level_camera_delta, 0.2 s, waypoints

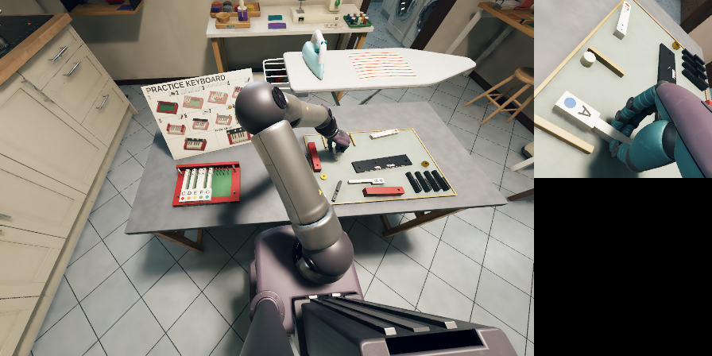R 306 637 519, 4 100 0, 100 -4 7, 8, tips 15 35 124, 24 58 125, 6 57 125, -10 40 61, -21 40 55. Base. Head -4 60. Camera 667, 0 87 50, 100 0 0

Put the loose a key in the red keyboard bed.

R500454500499500500492t501510497i499495498m500495498r500501497l500501497 B500501500
